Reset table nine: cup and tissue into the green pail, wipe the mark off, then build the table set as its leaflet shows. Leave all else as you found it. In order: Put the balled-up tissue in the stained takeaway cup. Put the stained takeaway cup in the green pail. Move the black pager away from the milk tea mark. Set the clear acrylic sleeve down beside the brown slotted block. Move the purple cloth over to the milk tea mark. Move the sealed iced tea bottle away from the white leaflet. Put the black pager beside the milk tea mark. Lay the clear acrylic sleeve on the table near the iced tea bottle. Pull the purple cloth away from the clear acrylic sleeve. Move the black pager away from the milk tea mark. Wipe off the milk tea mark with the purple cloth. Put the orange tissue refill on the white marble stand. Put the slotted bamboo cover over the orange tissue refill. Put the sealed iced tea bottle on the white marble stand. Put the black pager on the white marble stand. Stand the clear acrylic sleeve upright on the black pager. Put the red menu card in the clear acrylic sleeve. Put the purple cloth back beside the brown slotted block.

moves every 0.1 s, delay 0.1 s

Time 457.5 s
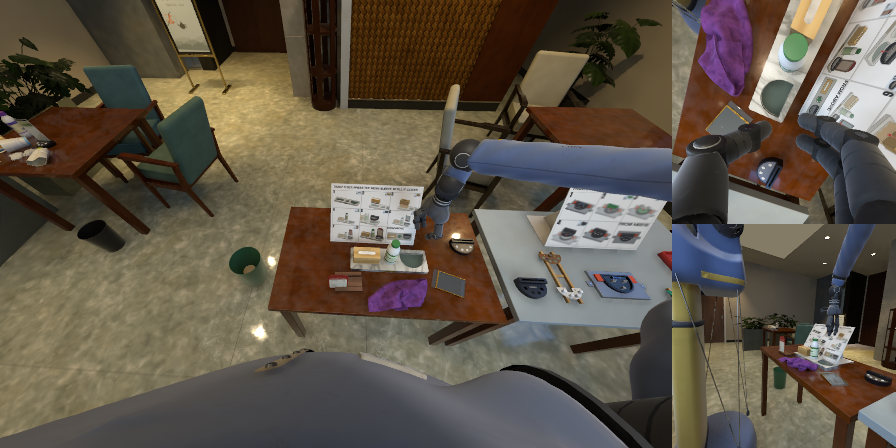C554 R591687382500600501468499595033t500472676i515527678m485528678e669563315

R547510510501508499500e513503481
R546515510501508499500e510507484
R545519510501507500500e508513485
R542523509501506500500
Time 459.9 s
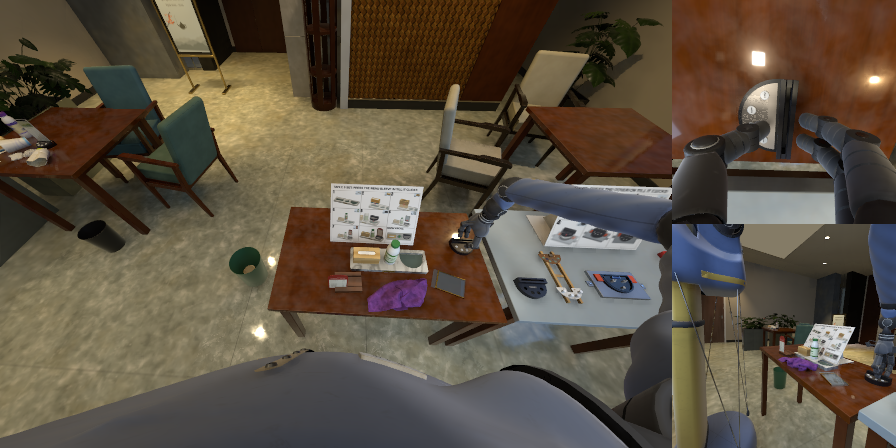C554 R658733399500600504504496600036t500470676i515529678m485528678e671584306

Rt500503500i500496500m500496500
Rt500504500i500495500
Ri500495500m500495500
Rt500504500i500495500m500496500
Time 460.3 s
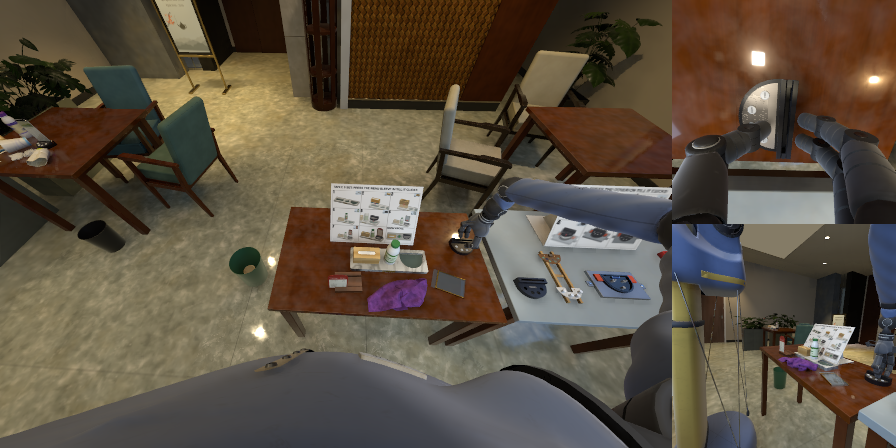C554 R658733399500600504504496600031t500472676i515526678m485526678e671584306

Rt500504500i500495500m500496500
Rt500504500i500495500m500496500
Rt500504500i500495500m500495500
Rt500504500i500495500m500495500
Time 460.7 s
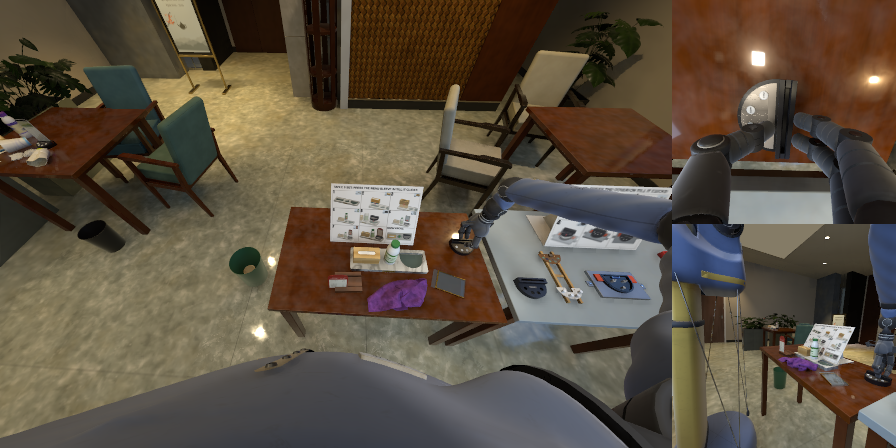C554 R658733399500600504504496600023t500476676i515522678m485522678e671584306

Rt500499500i500499500m500495500
Rt500507498i500494498m500495498
Rt500516494i500487495m500489496
Rt500523490i500482493m500485493
Ri500483493m500485493
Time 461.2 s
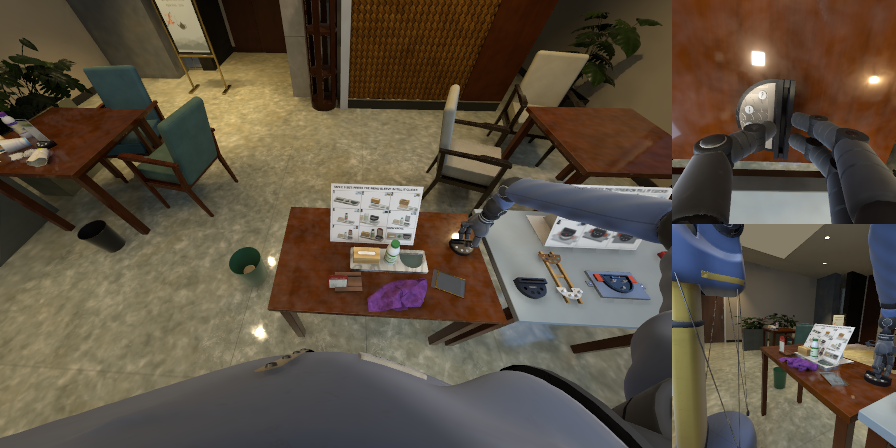C554 R658733399500600504504496600017t500478676i515518678m485518678e671584306

Rt500522490i500482493m500483493
hold
hold
R499487499
R496476498
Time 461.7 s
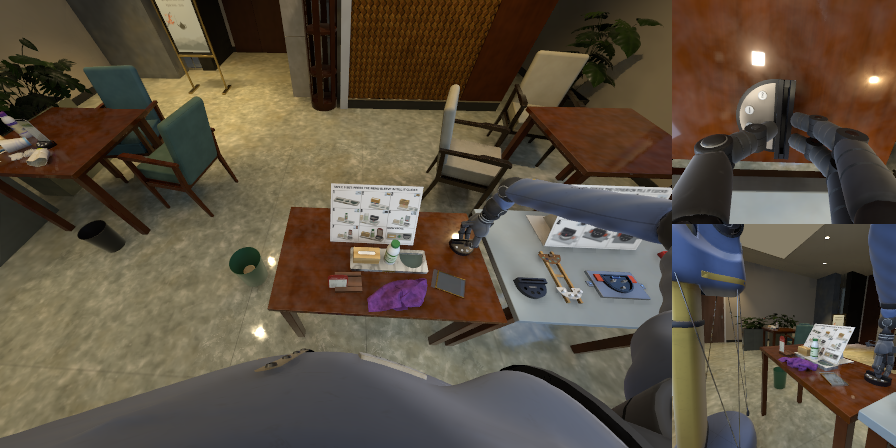C554 R658733399500600504504496600015t500480676i515518678m485517678e671584306

R482473495e505488497
R466477490500501500500e504491497
R455480488e501494501
R451484486
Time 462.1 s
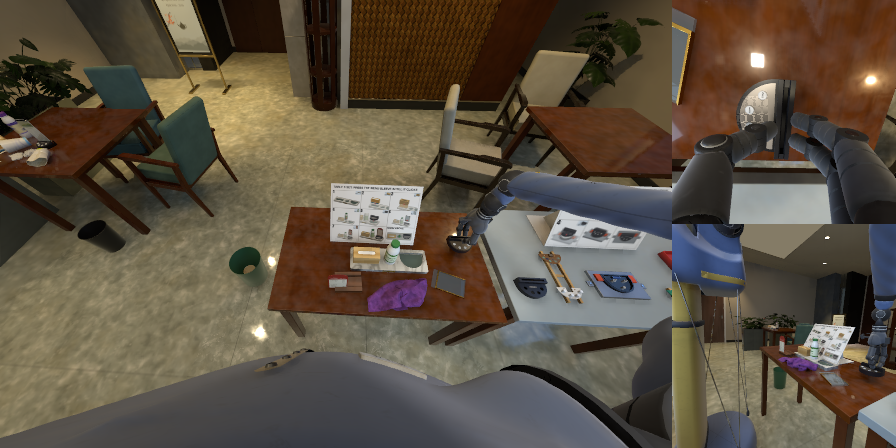C554 R649722397500600506505494600015t500480676i515518678m485517677e674578303

R450487486
R449490486
R448495486e492504511
R448500486e490506513
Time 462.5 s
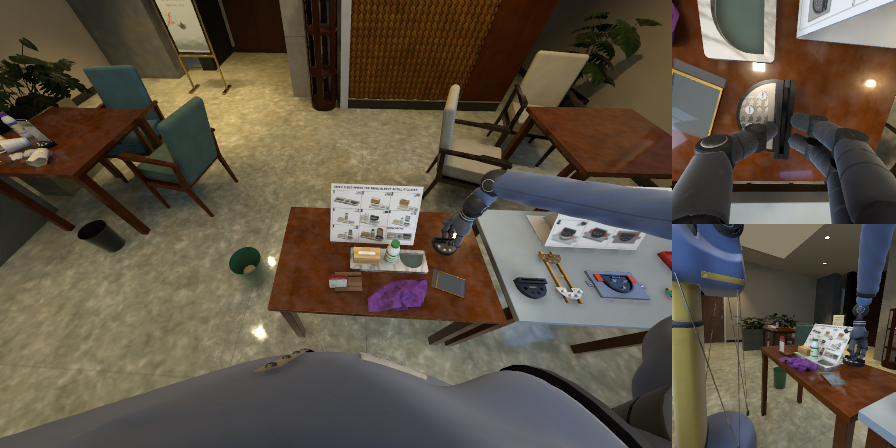C554 R627718391501600505505495600015t500480676i515518678m485517677e674578303

R449504486e488510514
R450508486e486514515
R453510487e486513515
R458509488
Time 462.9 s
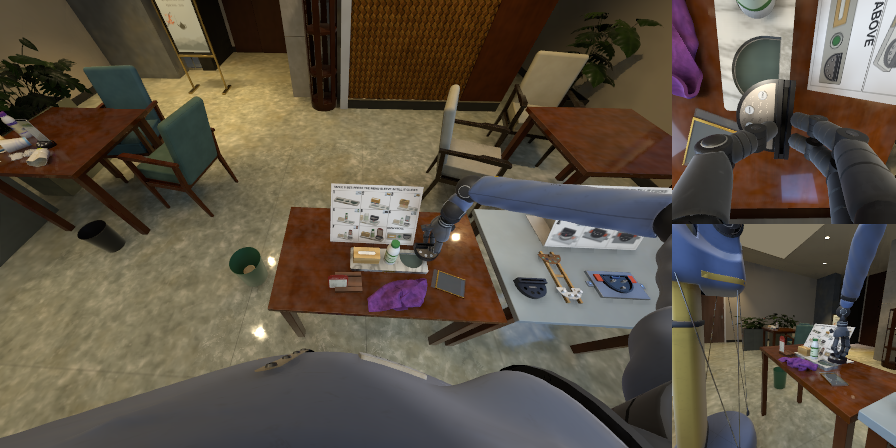C554 R605721385501600505505495600015t500480676i515518678m485517677e670581309

R468506491
R478504493
R488501496
hold
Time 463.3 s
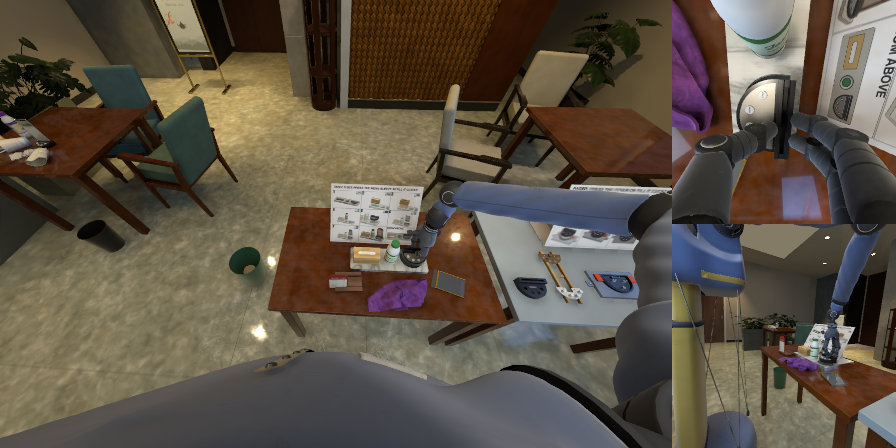C554 R594724381501600505504495600015t500480676i515518678m485517677e665586314

hold
hold
hold
R498502499499499500500
R496507499
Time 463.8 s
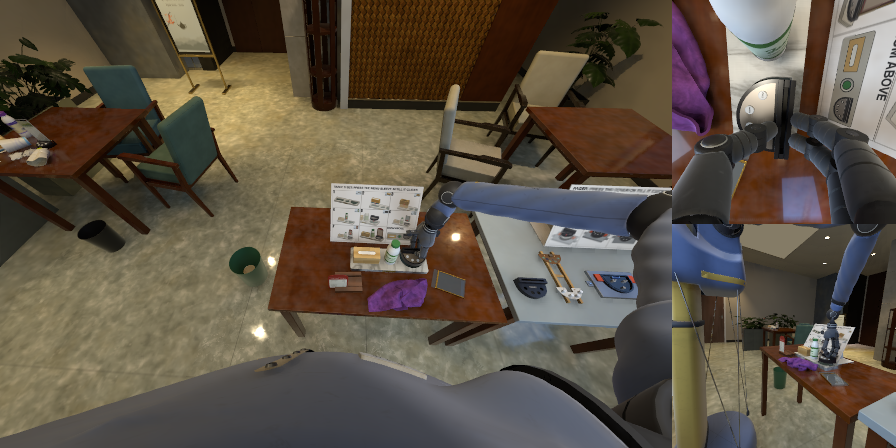C554 R593724381500600505505495600015t500480676i515518678m485517677e665586314

R497509499499499500500
R498508499
R499507499
R499507499
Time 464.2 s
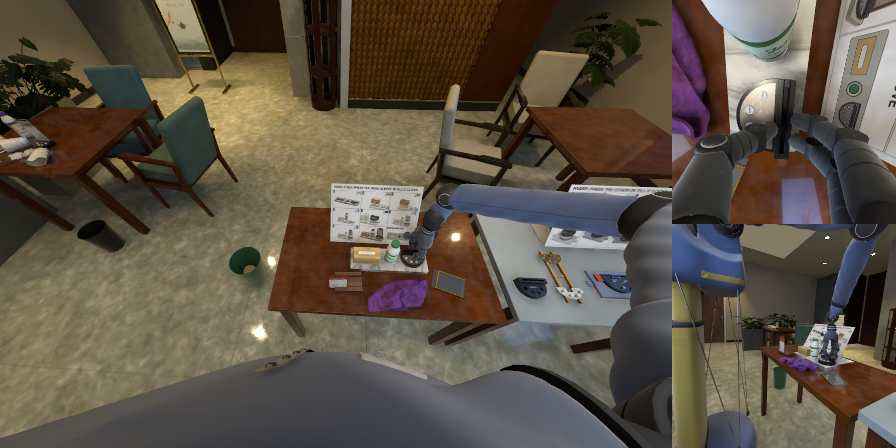C554 R592728381500600503503497600015t500480676i515518678m485517677e663588316

R499504499
hold
hold
R500498499t500517493i500486495m500487495
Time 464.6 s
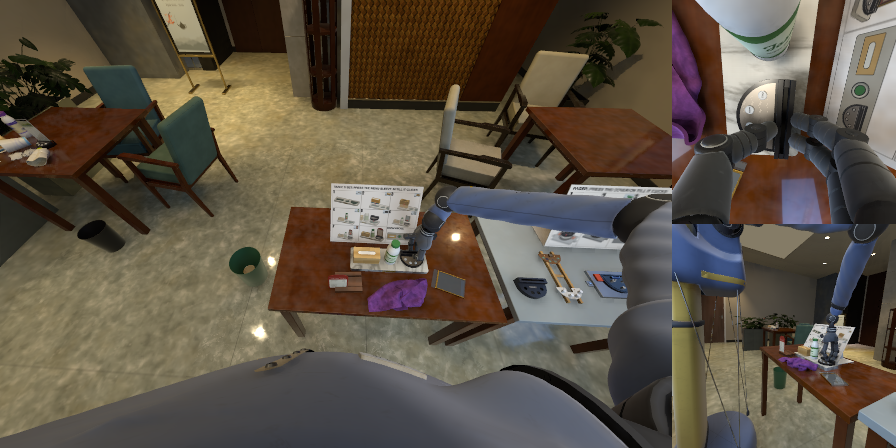C554 R592731381500600503503497600015t500480676i515518678m485517677e662590316

R500497499t500506498i500495499m500496499
Rt500499500i500501500m500501500
Rt500498500i500502500m500502500
Rt500497500i500503500m500503500
Rt500497500i500504500m500504500
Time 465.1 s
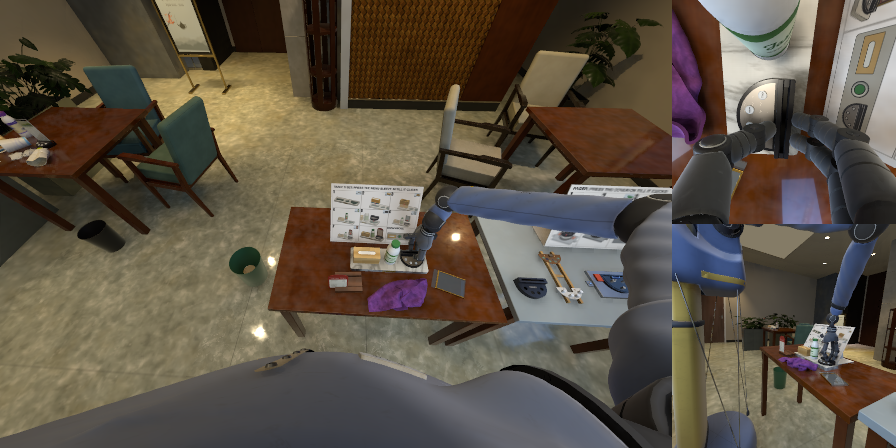C554 R592730381500600503503497600018t500478676i515519678m485519678e662590316

Rt500492500i500509500m500508500
Rt500494500
Ri500505500m500505500
hold
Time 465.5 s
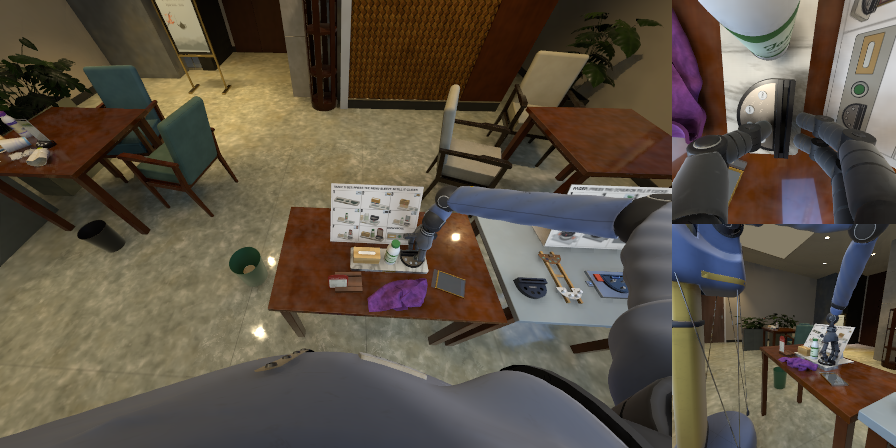C554 R592730381500600503503497600033t500471676i515527678m485526678e662590316

R499490499t500498500i500502500m500503500e501495501
R499479499m500503500e505488499
R504475493500494500500e510485494
R512476485500485500500e516484486
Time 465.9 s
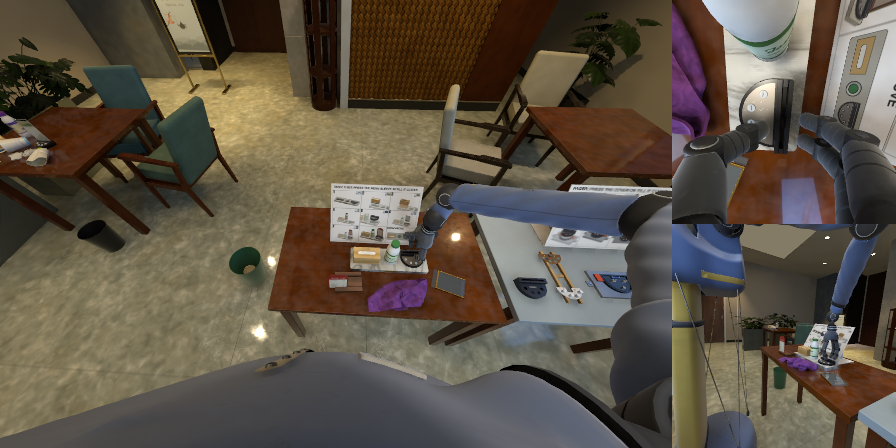C554 R592728381500600503503497600037t500469676i515529678m485529678e663587315

R520482477499477500500e521483479
R527488471499471500500e523485473
R529495469499468500500e522486472
R529500468499467500500
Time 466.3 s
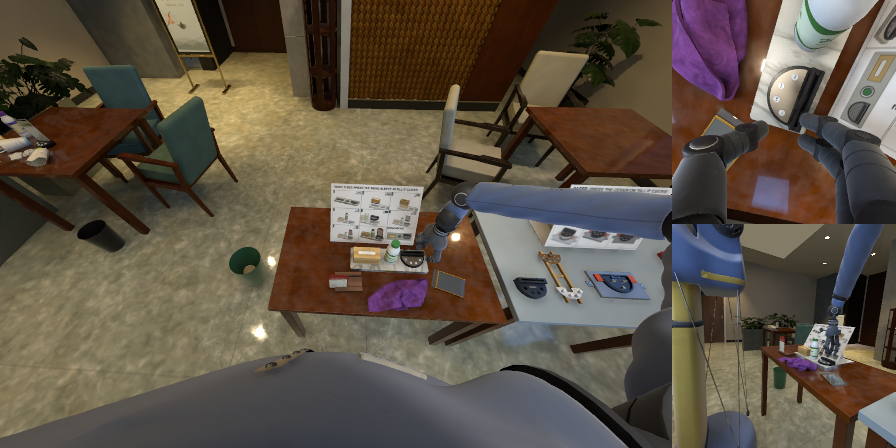C554 R601719372499600503471497596039t500468676i515530678m485530678e672579307

R528505469499467500500
R528510469499468499500
R528512470499470499500
R526513472499471499500e512494479
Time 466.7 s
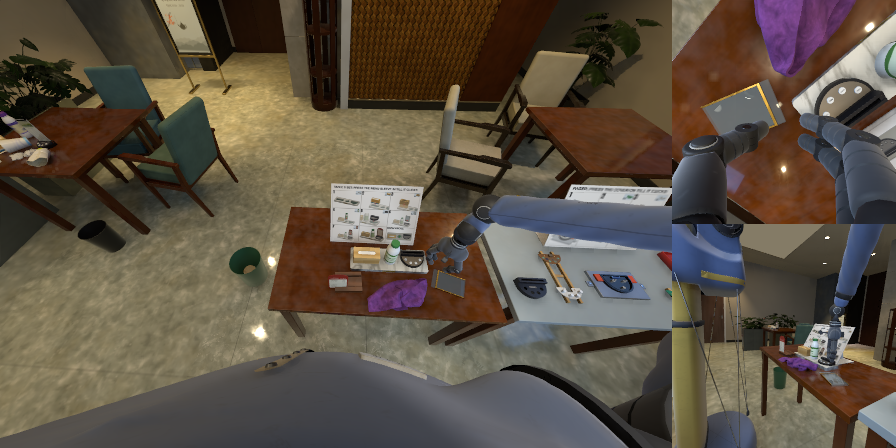C554 R614721359499600502428498570039t500468676i515530678m485530678e680576294

R520511478500477500500
R514507484500484500500
R507504490500491500500
hold
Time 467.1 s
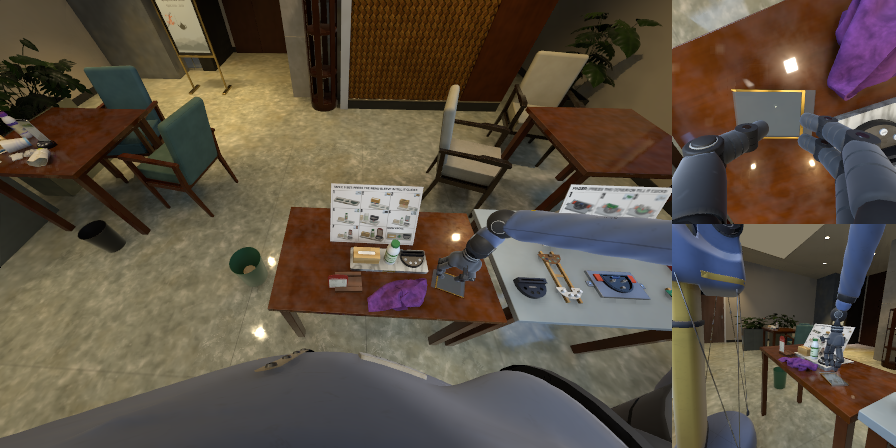C554 R623726350498600501410498543039t500468676i515530678m485530678e684574287

hold
R499505500500500499500
R500512499
R500514499
